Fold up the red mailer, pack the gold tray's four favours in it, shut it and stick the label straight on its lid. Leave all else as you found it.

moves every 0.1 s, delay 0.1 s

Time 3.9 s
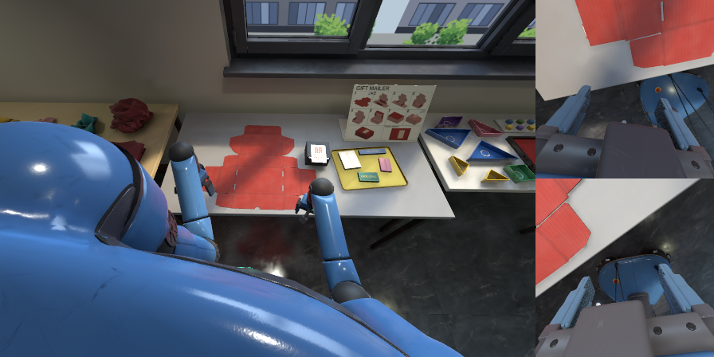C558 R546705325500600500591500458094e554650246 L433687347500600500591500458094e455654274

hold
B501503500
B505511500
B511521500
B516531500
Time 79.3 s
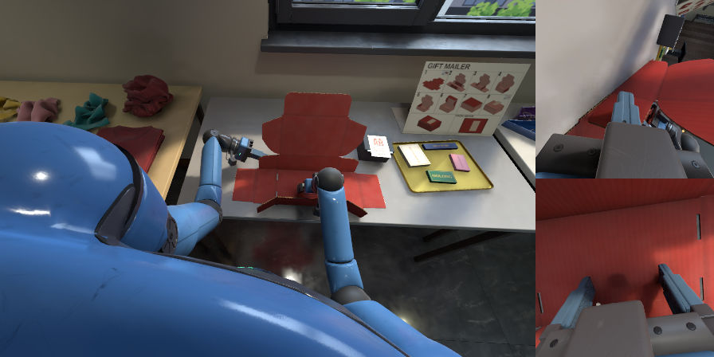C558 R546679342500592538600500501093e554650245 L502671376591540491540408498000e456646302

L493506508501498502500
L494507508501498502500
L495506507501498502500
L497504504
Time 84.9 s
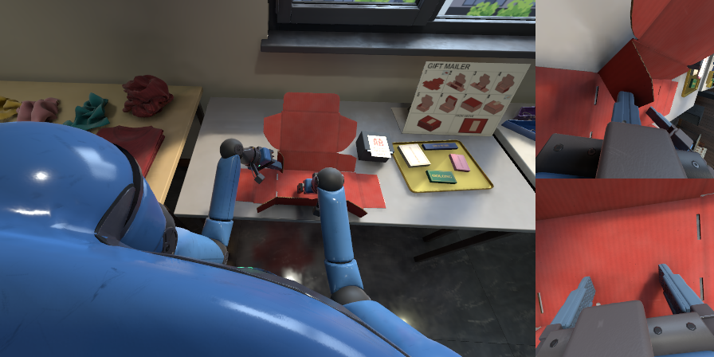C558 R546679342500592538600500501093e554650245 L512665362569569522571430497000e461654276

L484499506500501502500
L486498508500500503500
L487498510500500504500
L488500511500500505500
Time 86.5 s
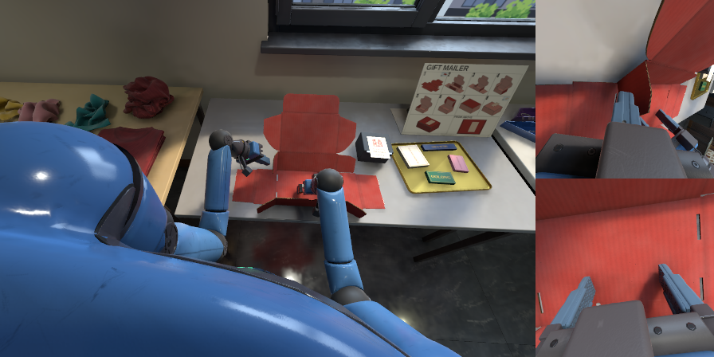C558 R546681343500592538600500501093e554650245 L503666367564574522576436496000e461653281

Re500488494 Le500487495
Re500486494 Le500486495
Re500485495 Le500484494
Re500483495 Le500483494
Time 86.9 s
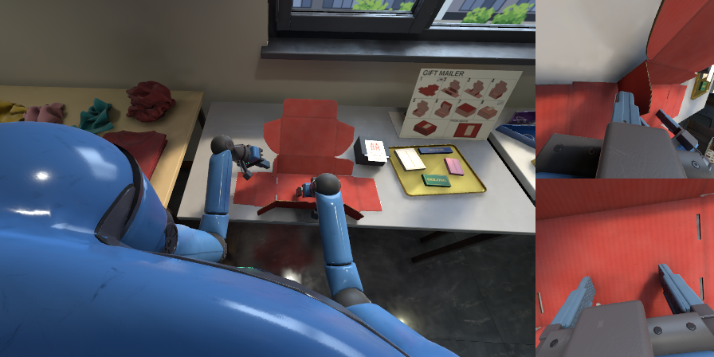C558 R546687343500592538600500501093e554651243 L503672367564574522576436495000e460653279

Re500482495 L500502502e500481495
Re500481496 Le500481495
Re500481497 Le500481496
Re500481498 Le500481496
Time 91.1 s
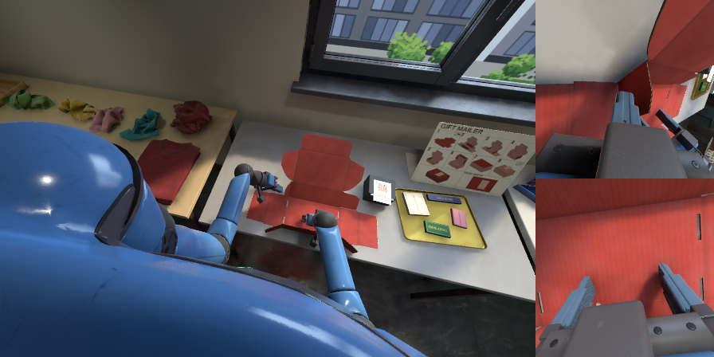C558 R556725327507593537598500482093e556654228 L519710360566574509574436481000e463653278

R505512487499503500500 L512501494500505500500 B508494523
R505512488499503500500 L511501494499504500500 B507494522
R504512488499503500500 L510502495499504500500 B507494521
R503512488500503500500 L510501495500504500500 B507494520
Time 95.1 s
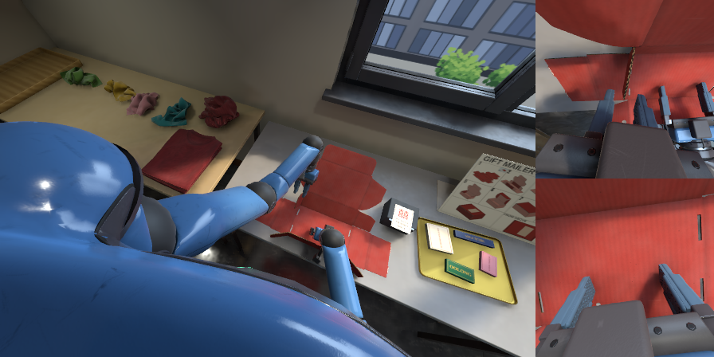C558 R563725311513593535594500465094e557655212 L537701348489592462582487444030e496632309

L498523491
L498520493500500500492
L498519493
L498518493500500500484
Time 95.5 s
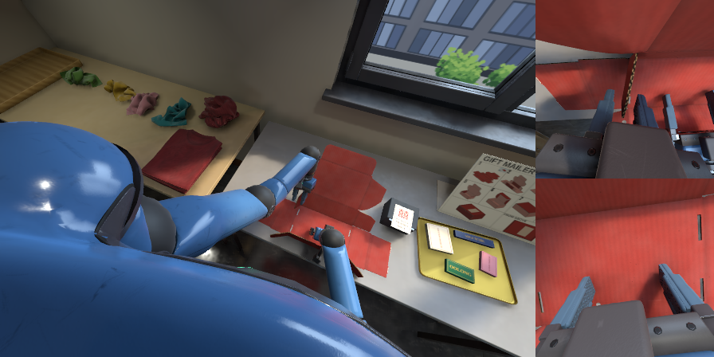C558 R563725311513593535594500465094e557655212 L536711344489592461582486444030e496633307

L498517494
L499515495
L500509497
hold
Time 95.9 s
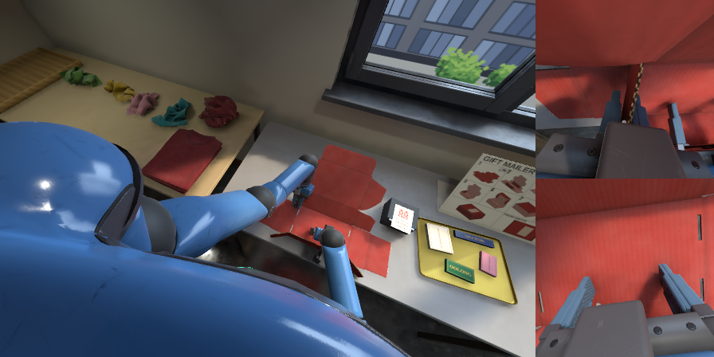C558 R563725311513593535594500465094e557655212 L535719341489592461582486444014e496634307

hold
L500500500500500500486
hold
L501500501
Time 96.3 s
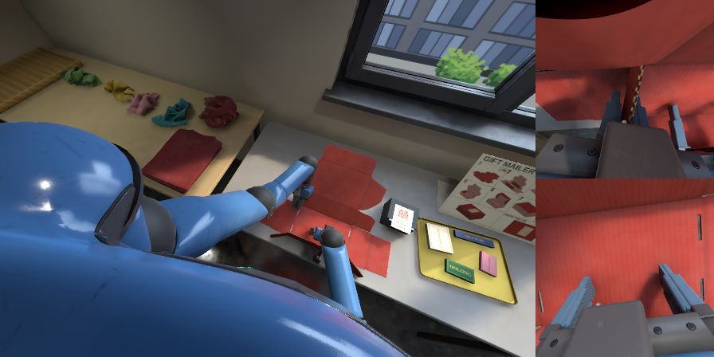C558 R563725311513593535594500465094e557655212 L535719341489592461582486444014e496634306

hold
hold
hold
hold
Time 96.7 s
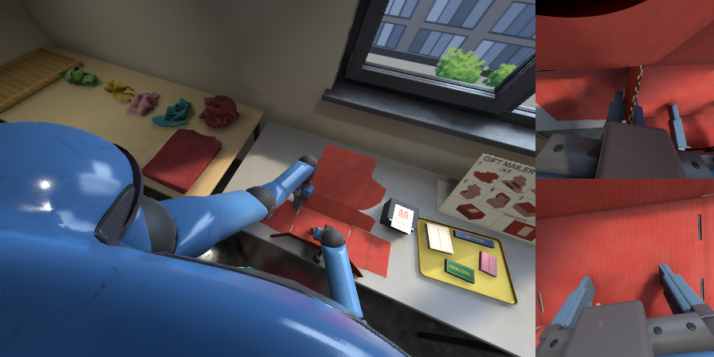C558 R563725311513593535594500465094e557655212 L535719341489592461582486444007e496634307

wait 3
L500500500
hold
hold
L500500499503500500500
L500501498505499499500
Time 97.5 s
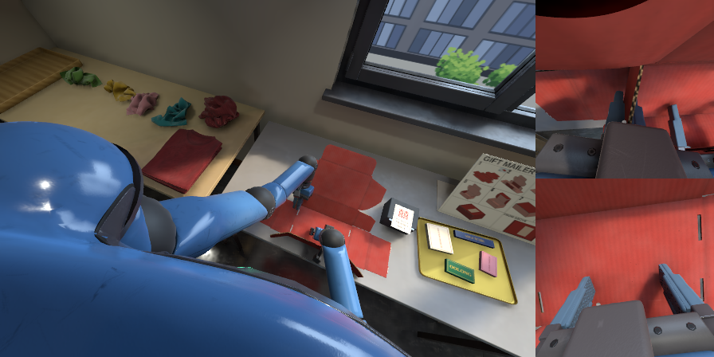C558 R563725311513593535594500465094e557655212 L535719341489592462582486444007e495636305

L500502498506499499500
L501502498506498499500
L500502498507498498500
L500502498507498498500
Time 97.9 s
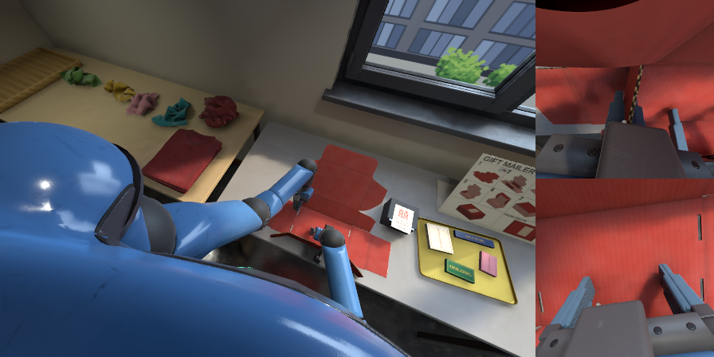C558 R563725311513593535594500465094e557655212 L536720340492595470583490445007e491640299

L500503498508498498500
L500503498508498498500
L500503498508498498500
L500502498508497498500
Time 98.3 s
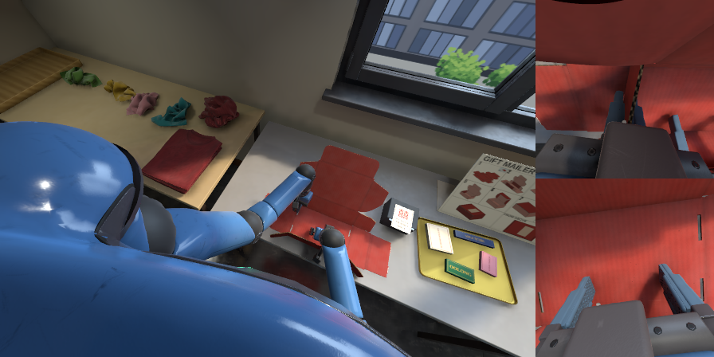C558 R563725311513593535594500466094e557655212 L535721339497599483585494447007e485646290

L500502498508497498500
L500503498508498498500
L501503498508498497500
L501503498508497497500
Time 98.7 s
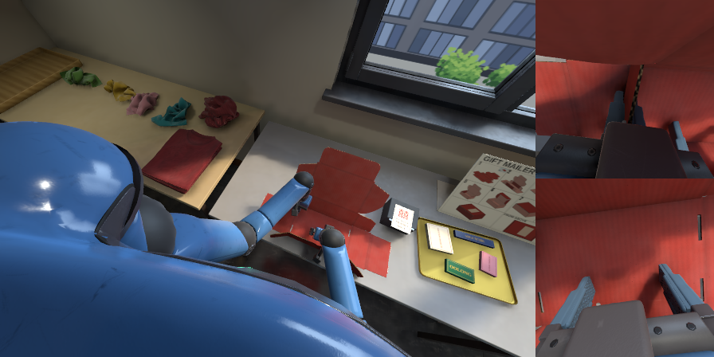C558 R563725311513593535594500466094e557655212 L536722338501600496587497450007e480650283

L501503498508497498500
L501503498508498498500
L501503498508498497500
L501502499507498497500
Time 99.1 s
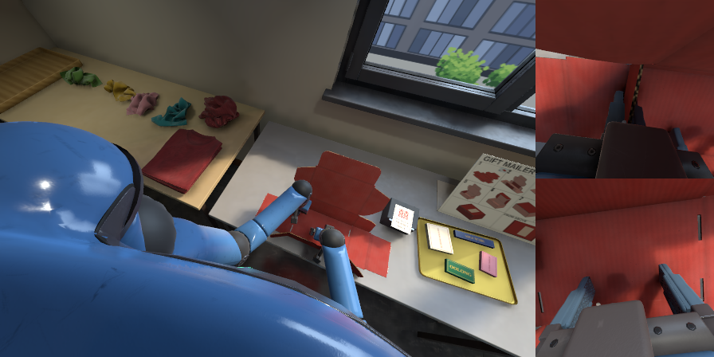C558 R563725311513593535594500466094e557655212 L536724337505600508589499454007e476652277

L501502499506498498500
L501503500507498498500
L501502500507498497500
L501502500505498498500
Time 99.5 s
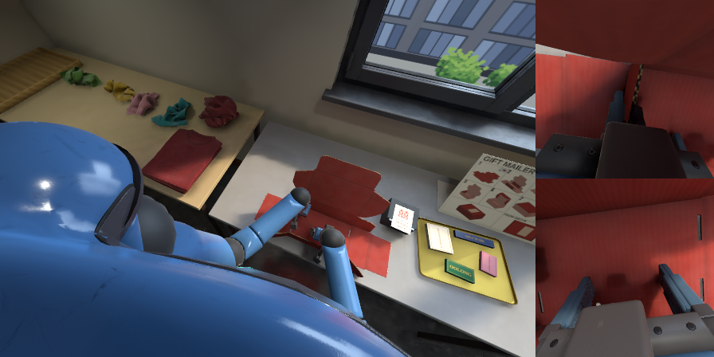C558 R563725311513593535594500466094e557655212 L536725337508598518590500457007e473653274

L501503500503499499500
L501505500
L502508500
L502510500
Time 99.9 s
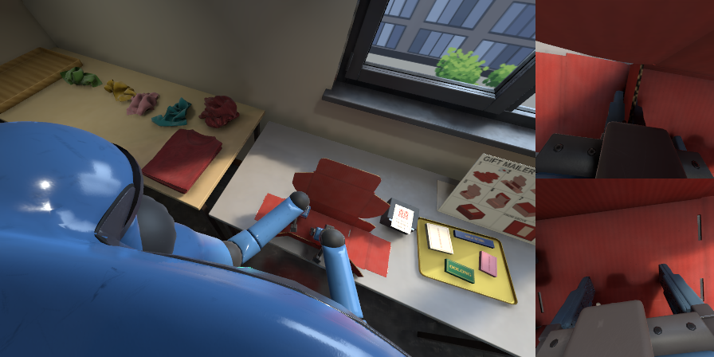C558 R564725312513592536594500466094e557655213 L537726337510597521591500458007e473653273

hold
hold
R503498498498503502500
R505492496497506504485
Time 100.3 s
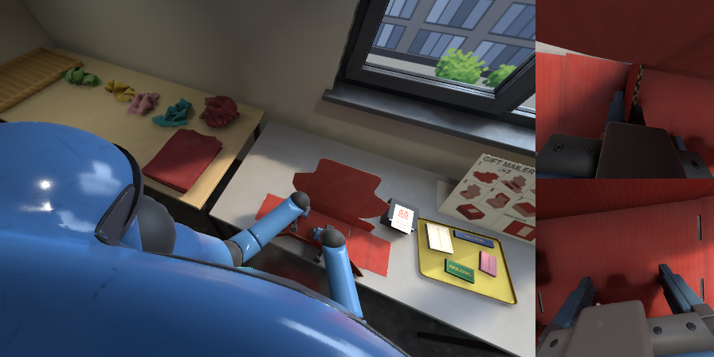C558 R564725312513592536594500466094e558655213 L537726337510597522591500458007e473653273

R507487498497508505500
R508485498497508505469
R510485497497507505500
R512487497497507506460
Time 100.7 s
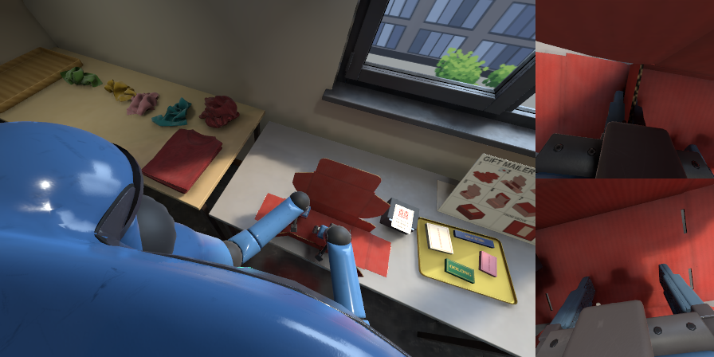C558 R566720310511595531590504456093e557655213 L537726337510597522591500458007e473653273

R514487497498508507468
R515486497498508508467
R518486497498507509500
R521486498499507509480
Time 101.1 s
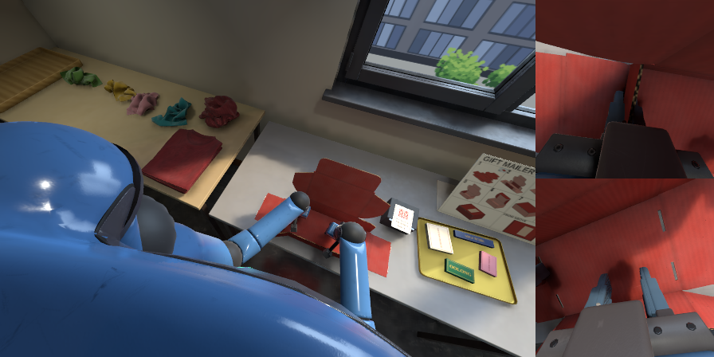C558 R572713308502596527582513444031e557655214 L537726337510597522591500458007e473653273

R523487498499508509500
R523489498499508510482
R524490499499508510500
R524492499498508509500
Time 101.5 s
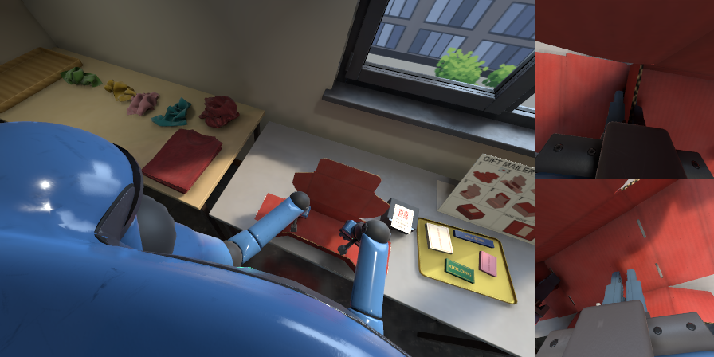C558 R581707306492596526574523436002e558655217 L537726337510597522591500458007e473653273

R526494499497508509500
R527497499497508510500
R529497498497509510500
R531497498497510510500
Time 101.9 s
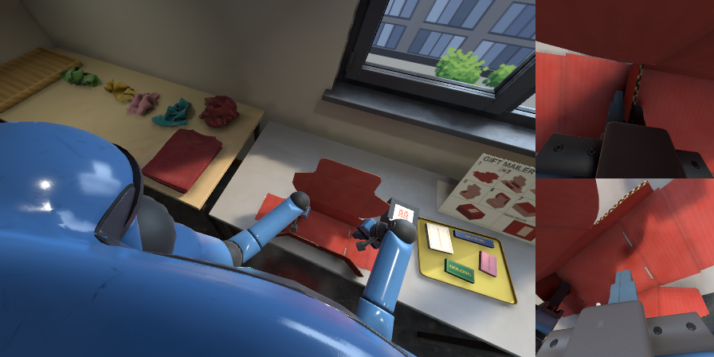C558 R593704305480595524559532426000e564654225 L537726337510597522591500458007e473653273

R532498500496510510500
R530498501496509510500
R527499504496507509500
R525500508495504508500
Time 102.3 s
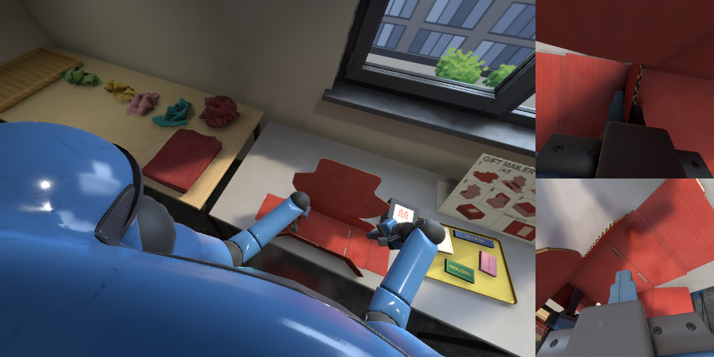C558 R606703305469592523542535417000e573652233 L537726337510597522591500458007e473653273

R521501514495501507500
R518502520495500507500
R519504526494499507500
R519506529494498507500
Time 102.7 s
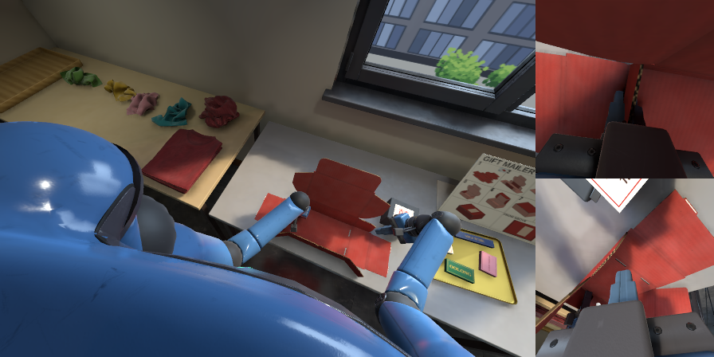C558 R615703312458589517537533413000e587644247 L537726337510597522591500458007e473653273

R515508524495498505500
R509511516497499503500
R501514509
R494517505
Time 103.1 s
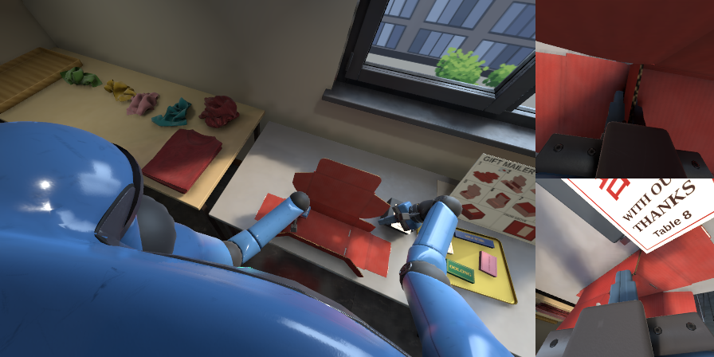C558 R620706320452587510537531412000e596635257 L537726337510597522591500458007e472653273

R489521504
R488522505
R493515504
hold
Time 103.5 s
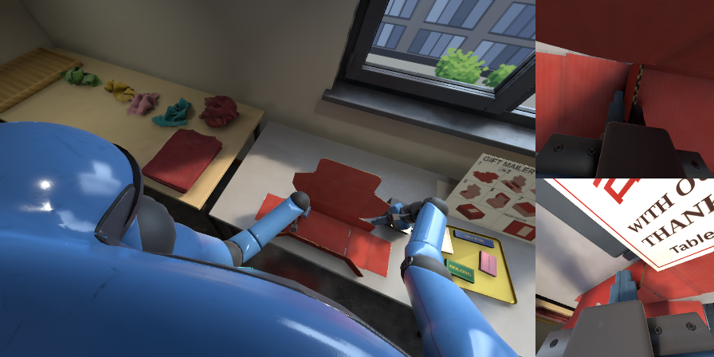C558 R616714322452587510537531412000e596634260 L537726337510597522591500458007e473653273

hold
hold
hold
hold
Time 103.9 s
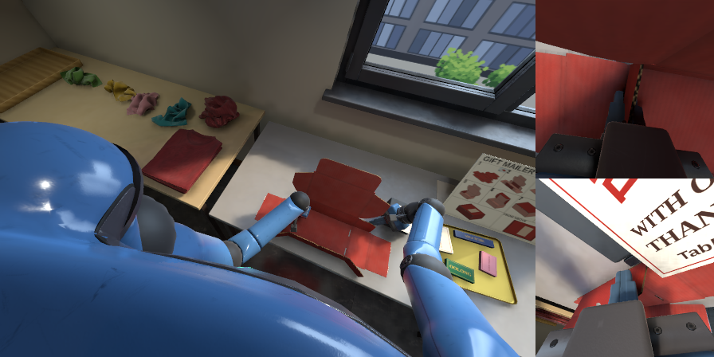C558 R615715322452587510537531412000e596634260 L537726337510597522591500458007e473653273

R502502501
R502502502
hold
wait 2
R500501500503496501500
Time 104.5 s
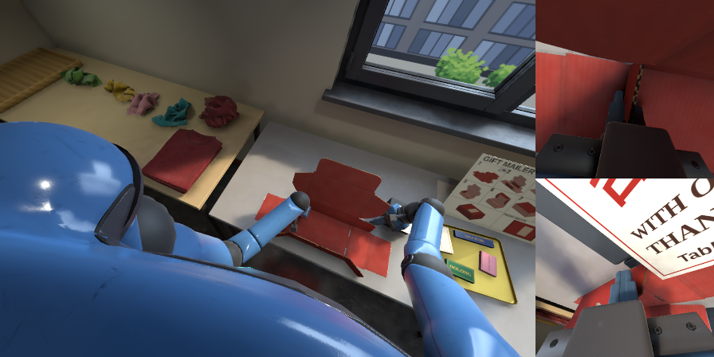C558 R615715322452587510537531412000e596633261 L537726337510597522591500458007e473653273

R499500498506493502500
R499500496507493502500
R498501495507493502500
R497501494506493502500
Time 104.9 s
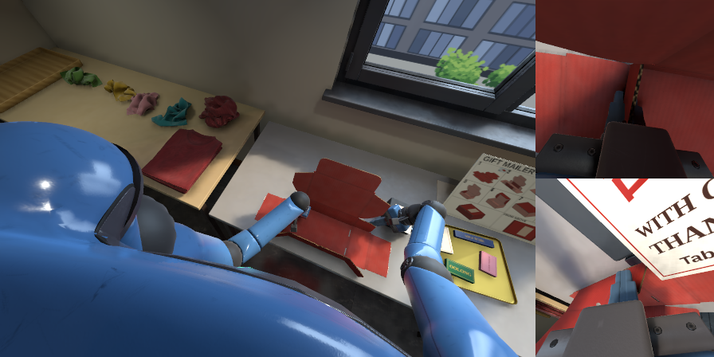C558 R615715321449585513544539419000e595635258 L537726337510597522591500458007e473653273

R497501493506494501500
R496502492506496501500
R495502491505496501500
R494502490504497500500
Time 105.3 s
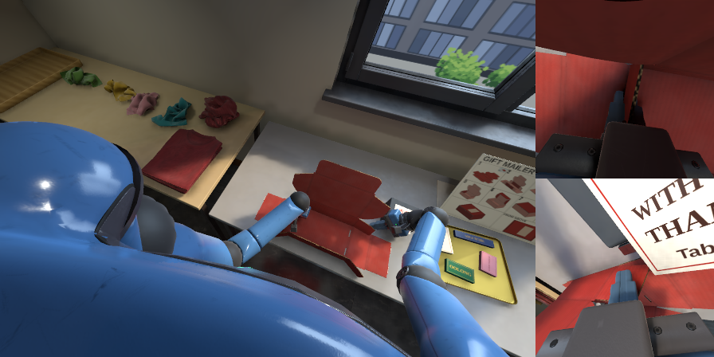C558 R613715317447583517549546426000e593639254 L537726337510597522591500457007e473653273

R492503489502498499500
R491504489501499498500
R490504490501499497500
R488503492500498497500
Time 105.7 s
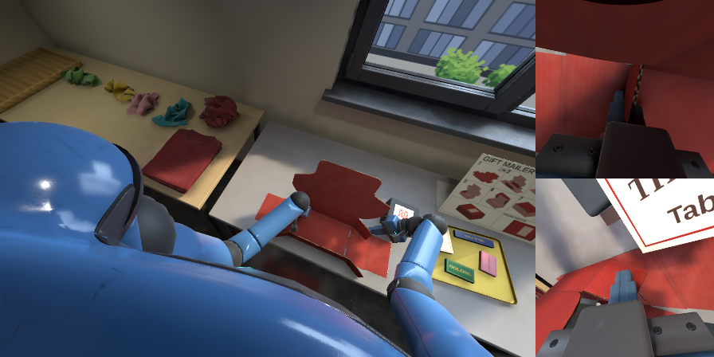C558 R610716313448583519552549430000e587644247 L537726337510597522590500457007e473653273

R487502494500498496500
R486502497501499495500
R486502500502499496500
R486501502502499496500
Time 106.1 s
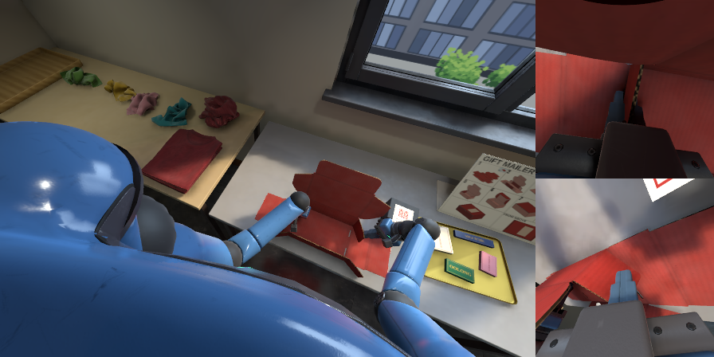C558 R604716309453586519557546432000e579649240 L537726337510597522590500457007e473653273

R485501504502499495500
R486501504502499495500
R486501503502499496500
R485501502502498496500
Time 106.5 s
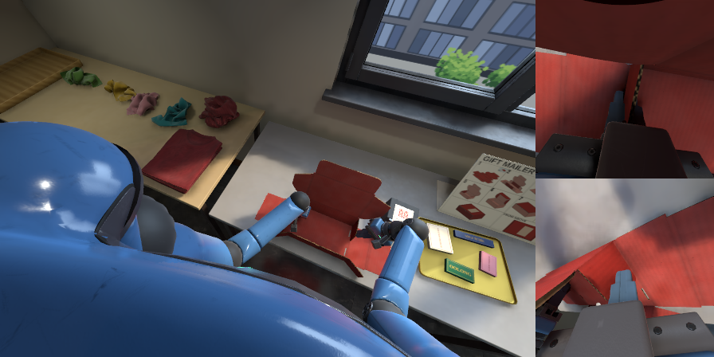C558 R597716310459589521561544434000e573651236 L537726337510597522590500457007e473653273

R486501502502498496500
R487501502503499496500
R487501503503499496500
R488502506503498495500
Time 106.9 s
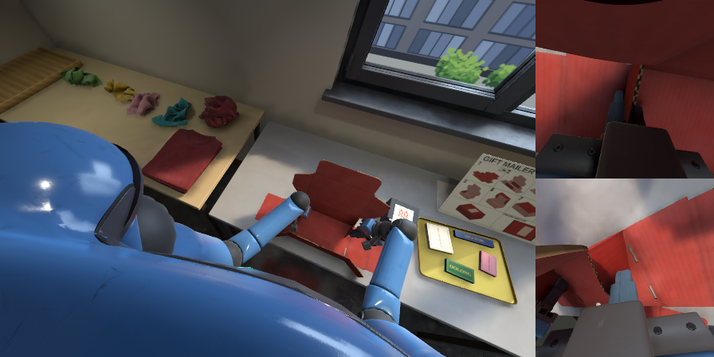C558 R590716311466591525566542438000e566653230 L537726337510597522591500457007e473653273

R490503510503498494500
R492503512503498494500
R494503512504498495500
R496503512504498495500
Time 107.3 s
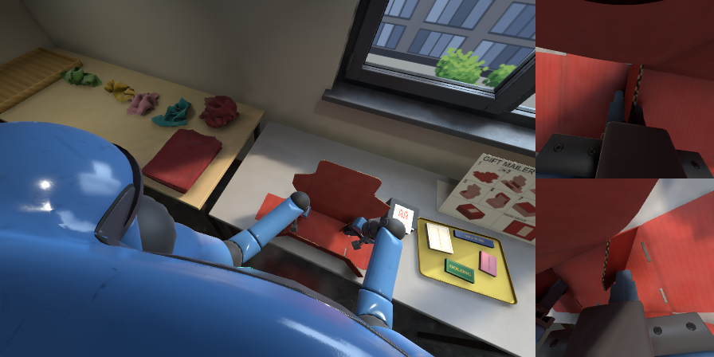C558 R585717314473592528572538442000e564654228 L537726337510597522591500457007e473653273

R498503513504498495500
R499503513504498495500
R501503511503498496500
R501501501501498498500
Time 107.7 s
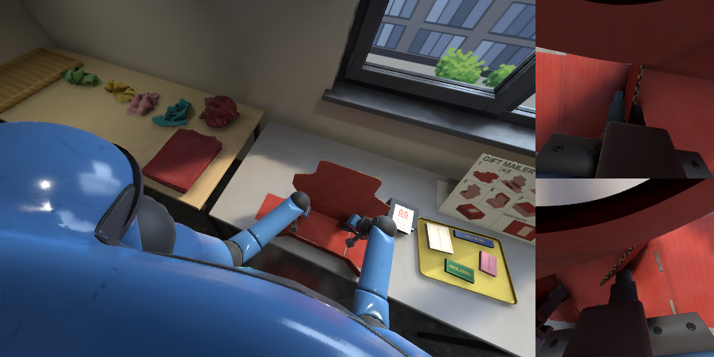C558 R584718319479592532576536446000e563654228 L537726337510597522591500457007e473653273

R502499491500498499500
R504498487499497500500
R506497488
R509497489499498500500
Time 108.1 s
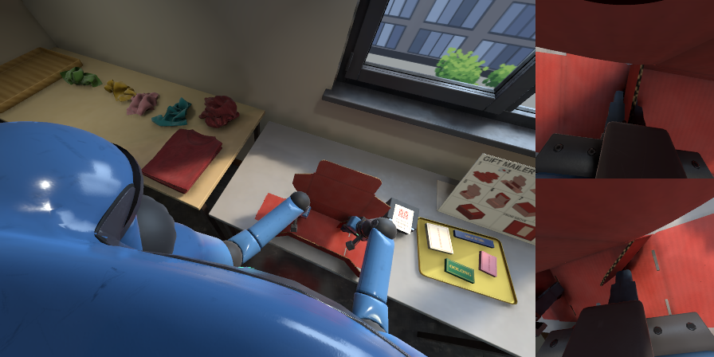C558 R585717316480593532579535449000e562654226 L537726337510597522591500457007e473653273

R512497490498497499500
R513496491498497499500
R515495492499498499500
R516495494499498498500
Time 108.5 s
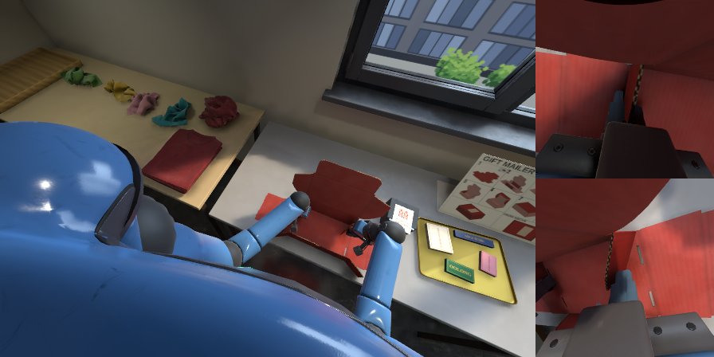C558 R589715311480593530581533451000e562654224 L537726337510597522591500457007e473653273

R516496497499498498500
R516497501499498498500
R516497503
R515497504500499499500
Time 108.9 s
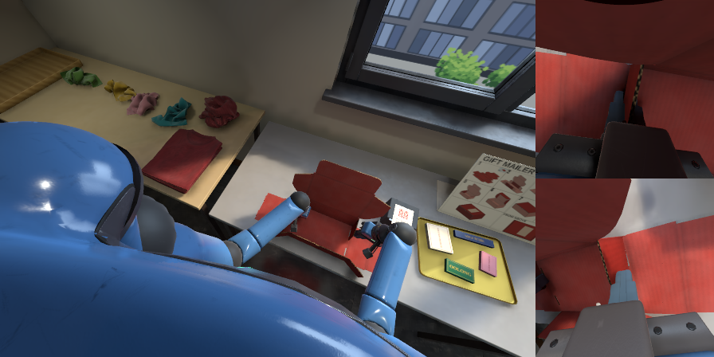C558 R597712309482594528583530454000e565654227 L537726337510597522591500457007e473653273

R514498505500499498500
R509499505
hold
R501501501
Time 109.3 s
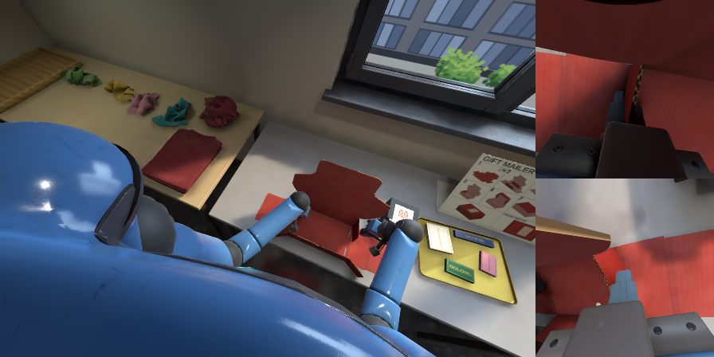C558 R601711310483594528584529455000e566654229 L537726337510597522591500457007e473653273

hold
R501500499
R501498491500499498500
R501496483500498496500
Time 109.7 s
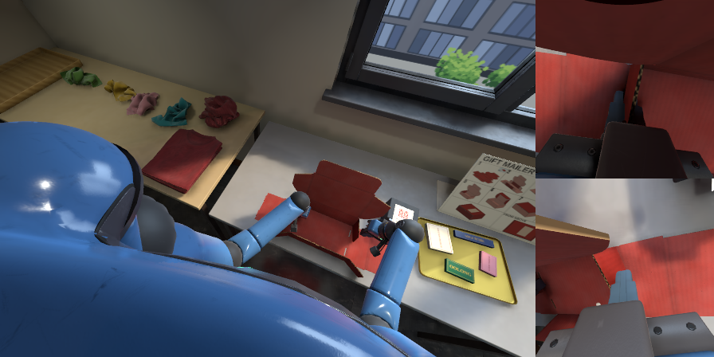C558 R601711310484595528585528455000e566654228 L537726337510597522591500457007e473653273

R500495479500498495500
R500495477500498495500
R499495476500498495500
R496495477500499494500
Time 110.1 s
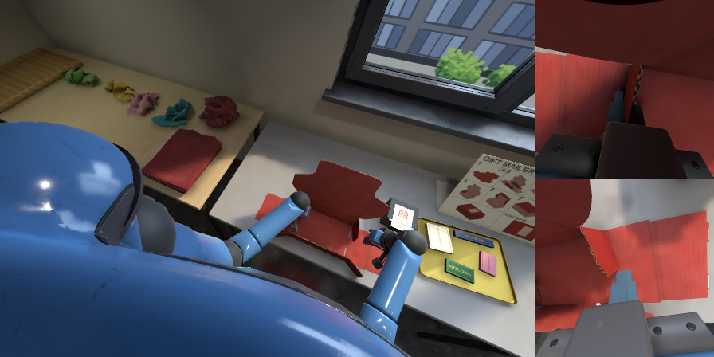C558 R601708299490595528588522458000e561655220 L537726337510597522591500458007e473653273

R493496476500499493500
R491496474500499493500
R490496473499500492500
R489497473499500491500
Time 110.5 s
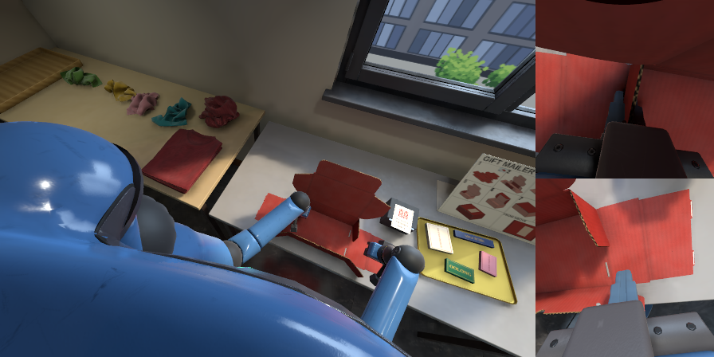C558 R597706287500596529590512459000e552655208 L537726337510597522591500458007e473653273

R489497474499500491500
R489498474499501492500
R488501475499501492500
R485506477500500492500
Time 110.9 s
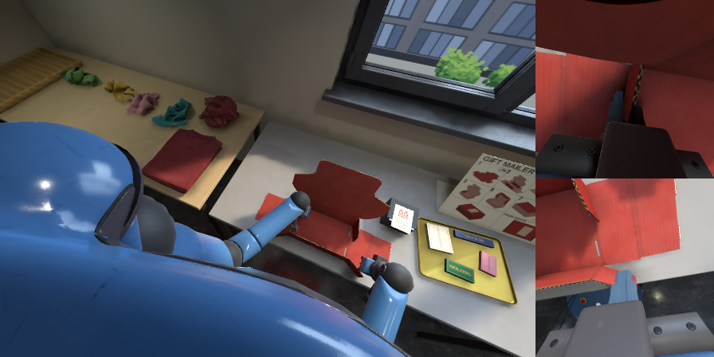C558 R591704274515595527591498458000e542650190 L537726337510597522591500458007e473653273

R481512480500500492500
R478517483499500493500
R483519490500499495500
R491519496
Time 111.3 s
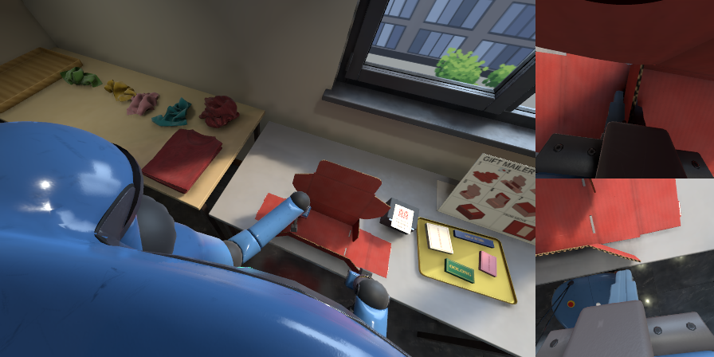C558 R583710266524593527590488458000e543645177 L537726337510597522591500458007e473653273

R499520502500500500500
R504522506
R507522509
R508521510
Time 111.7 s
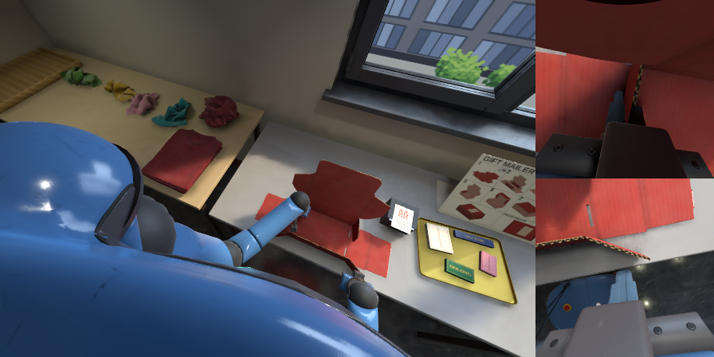C558 R583720267525593528590488458000e545646178 L537726337510597522591500458007e473653273

R506514507
hold
hold
hold
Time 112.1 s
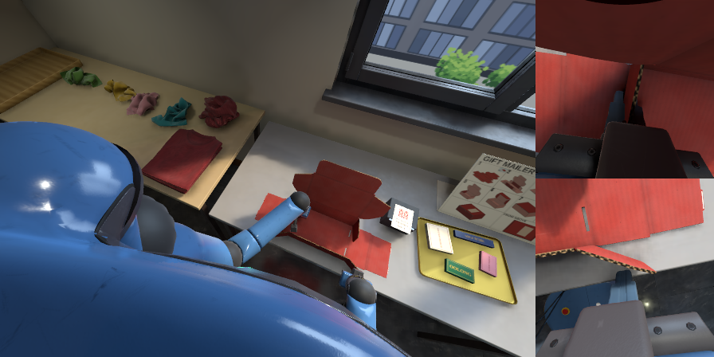C558 R585723269525593528590488458000e545647180 L537726337510597522591500458007e473653273

hold
hold
R505500504500500501500
R510500506501500503500
R511500508502500505500
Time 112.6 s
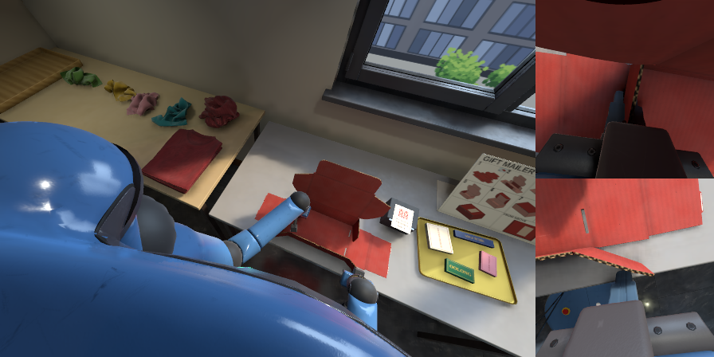C558 R587723270523593528590490458000e544648183 L537726337510597522591500458007e473653273

R511500508502500505500
R512500509503500505500
R512500510503500506500
R512500511503500507500
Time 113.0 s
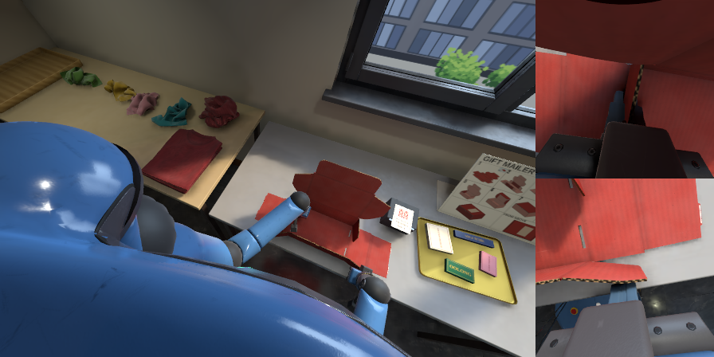C558 R591723273515593532591500458000e540649189 L537726337510597522591500458007e473653273

R512500512502500508500
R511500513502500508500
R509500514502500509500
R505500516501500510500
